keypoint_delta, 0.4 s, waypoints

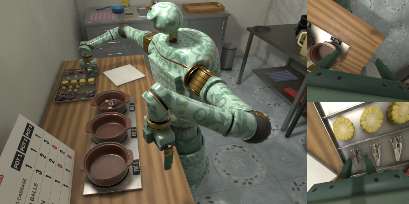R -464 776 1378, 0 100 0, -99 0 -12, 36. L 11 540 455, 0 100 0, 45 0 -89, 110. Base. Camera 794, -1 60 80, 100 1 0

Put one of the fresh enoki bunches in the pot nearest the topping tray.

R500500500495500499504499500 L500500500 B500500500
